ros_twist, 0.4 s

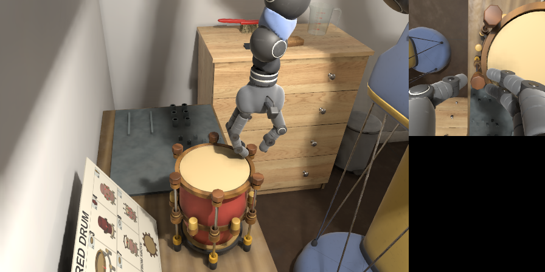R 614 42 274, 1 0 -100, 100 -6 1, 32, tips 0 -28 176, 15 26 178, -15 26 178. Base. Camera 889 672 782, -19 -79 -58, -98 21 3

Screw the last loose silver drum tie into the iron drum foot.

twist: {linear: {x: 0.000, y: 0.000, z: -0.001}, angular: {x: 0.00, y: 0.00, z: 0.00}}
gripper: {position: 0.025}
thumb: {thumb_x: 0.000, thumb_y: 0.003, thumb_z: 0.000}
index: {index_x: 0.000, index_y: -0.004, index_z: 0.000}
middle: {middle_x: 0.000, middle_y: -0.002, middle_z: 0.000}
cmd_vel: {linear: {x: 0.000, y: 0.000}, angular: {z: 0.000}}
